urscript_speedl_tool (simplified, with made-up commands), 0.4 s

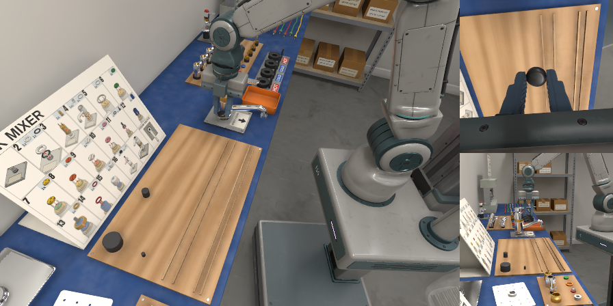R 19 470 573, 0 100 -1, 95 0 -31, 23. Camera 641, 6 75 66, 100 -9 0

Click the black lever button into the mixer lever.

speedl(in_tool([0.224, -0.059, -0.077, 0.00, 0.00, 0.00]), a=5)
rq_move(222)
